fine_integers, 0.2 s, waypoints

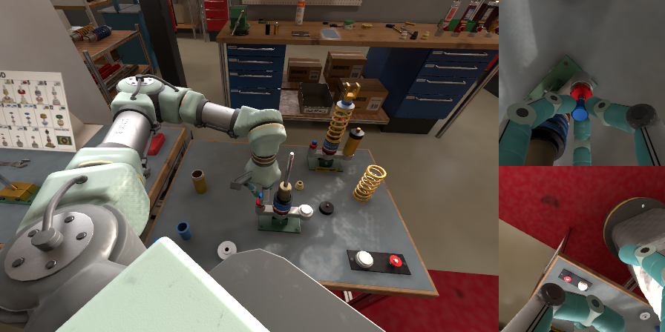R 336 -381 1129, 0 0 -100, -58 82 0, 71, tips 0 28 103, 44 25 147, -44 26 146. L 397 243 869, 0 0 -100, -30 95 0, 12, tips 0 12 146, 14 -8 146, -13 -7 146. Base. Head 38 46. Camera 89 49 1370, 55 42 -72, 61 -79 0
33566,-38108,112884,9474,-29939,38,7101,0,2850,10261,4411,2509,14658,-4436,2570,14638,39701,24312,86900,-4843,31025,16,1234,0,1230,14588,1352,-766,14568,-1278,-720,14596,0,0,0,6561,8020

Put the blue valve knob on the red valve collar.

33582,-38130,112875,9475,-29936,46,7118,0,2855,10255,4467,2573,14643,-4476,2569,14629,39660,24296,86376,-4846,31020,21,0,0,301,14127,134,-49,13902,-55,14,13847,2,0,1,6554,8020
